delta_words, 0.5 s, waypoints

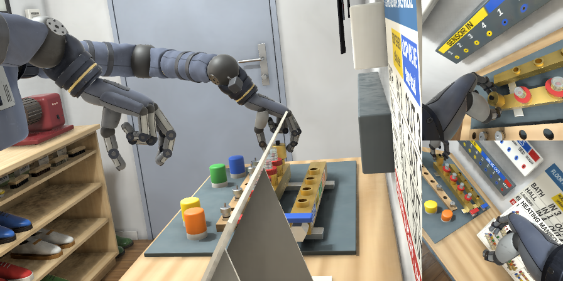R -136 185 795, 1 100 0, 100 -1 8, 46, tips 15 16 124, 24 77 125, 6 77 125, -10 40 66, -21 39 59. L 118 297 1206, 0 100 -1, -100 0 -2, 38, tips 15 -21 124, 23 -73 125, 6 -73 125, -10 -40 64, -21 -39 57. Base. Camera 399, -3 21 98, 99 14 0

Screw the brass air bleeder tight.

R right 1 down 1 cw 1 close 1t500500500i500500500m500499500l500500500 L near 2 ccw 58 close 10t500495500i500505500m500506500r500500501l500500502 B500500500
